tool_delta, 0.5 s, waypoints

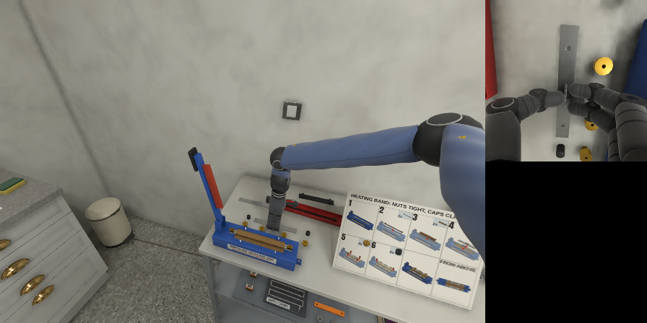R 148 752 642, 0 100 0, -34 0 -94, 5, tips 0 -14 159, 15 13 160, -15 13 160. Camera 767, 0 54 84, 100 0 0

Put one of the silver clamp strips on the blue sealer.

R500500500501500500495t500505498i500493498m500493498
